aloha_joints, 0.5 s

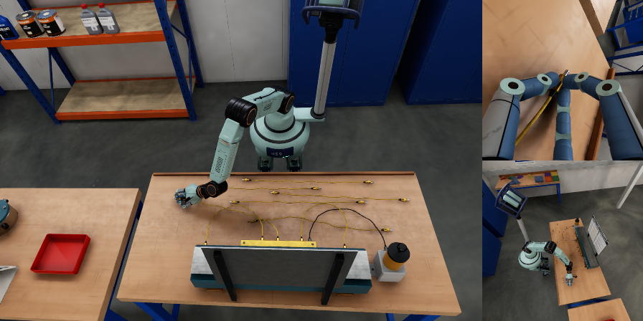R joints 31 47 95 93 -48 22, 402 -487 23, -12 -83 -54, -90 -14 42, 8, tips 0 -13 146, 7 5 144, -11 8 146. Torso joints 280. Base. Camera 1204 -17 1310, -62 -11 -78, -6 99 -10
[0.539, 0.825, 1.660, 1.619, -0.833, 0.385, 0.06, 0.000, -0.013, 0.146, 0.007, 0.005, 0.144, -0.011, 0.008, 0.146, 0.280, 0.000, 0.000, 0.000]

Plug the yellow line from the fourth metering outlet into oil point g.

[0.490, 0.740, 1.831, 1.669, -0.899, 0.497, 0.00, 0.000, -0.011, 0.144, 0.008, 0.005, 0.145, -0.009, 0.005, 0.145, 0.280, 0.000, 0.000, 0.000]
